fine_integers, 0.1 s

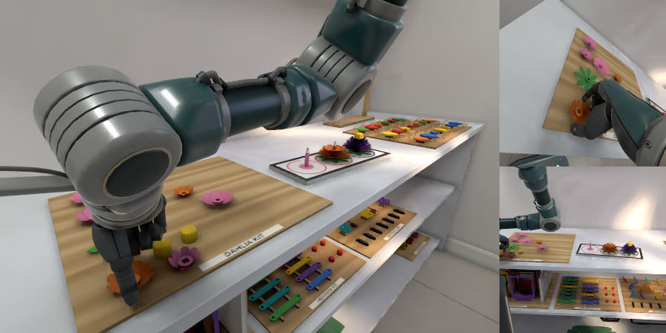R 375 36 26, 0 1 -100, 88 -47 0, 37, tips 15 11 124, 15 83 125, 6 44 74, -10 40 66, -21 39 60. Base. Camera 100 158 261, 54 -77 -35, -82 -57 -2
37473,3579,2561,-26924,-16109,-85,3705,1503,1110,12441,1492,8262,12532,621,4368,7433,-989,4006,6645,-2137,3933,5980,0,0,0

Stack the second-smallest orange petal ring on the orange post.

37470,3545,2337,-26927,-16110,-90,3717,1510,1185,12448,1485,8282,12532,621,4349,7496,-995,4087,6585,-2119,3939,5987,1,1,3
